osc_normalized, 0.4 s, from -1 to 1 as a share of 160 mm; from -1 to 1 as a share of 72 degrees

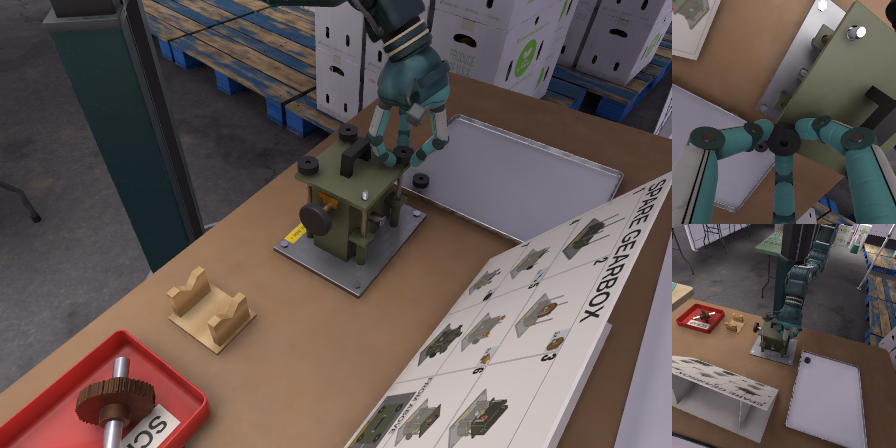R 332 -359 161, 0 0 -100, -69 72 0, 24, tips 0 -20 152, 18 11 152, -17 10 151. Base. Camera 120 -893 571, 14 69 -70, 98 -19 1

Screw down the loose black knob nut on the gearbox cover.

[0.000, 0.000, 0.000, 0.000, 0.000, 0.000, 0.67, 0.000, -0.164, 0.087, 0.192, 0.112, 0.131, -0.187, 0.106, 0.124, 0.000, 0.000, 0.000]
